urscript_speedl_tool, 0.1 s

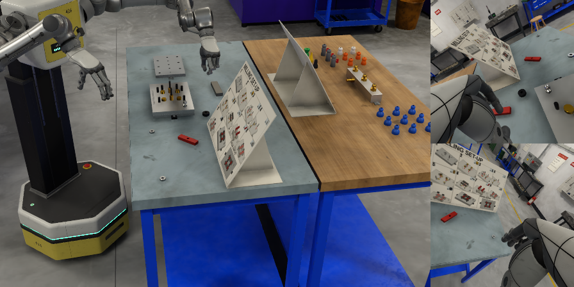R -400 775 1535, 0 100 0, 85 0 -52, 104, tips 9 -10 133, 25 112 135, 7 113 135, -11 113 131. L -32 906 1961, -7 100 -6, -41 3 91, 13, tips 16 -30 122, 18 -72 124, 7 -47 79, -11 -44 71. Base. Camera 1035, 0 54 84, 100 0 0

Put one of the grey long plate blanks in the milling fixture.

speedl(in_tool([0.000, 0.000, 0.000, 0.00, 0.00, 0.00]), a=5) # right
rq_move(0) # right
set_thumb([0.000, 0.000, 0.000]) # right
set_index([0.000, 0.000, 0.000]) # right
set_middle([0.000, 0.000, 0.000]) # right
set_ring([0.000, 0.000, 0.000]) # right
speedl(in_tool([-0.289, 0.012, -0.004, -0.04, -0.16, 0.54]), a=5) # left
rq_move(222) # left
set_thumb([0.000, 0.000, 0.000]) # left
set_index([0.000, 0.000, 0.000]) # left
set_middle([-0.010, 0.004, 0.013]) # left
set_ring([0.000, 0.000, 0.000]) # left
set_base([0.000, 0.000, 0.00])
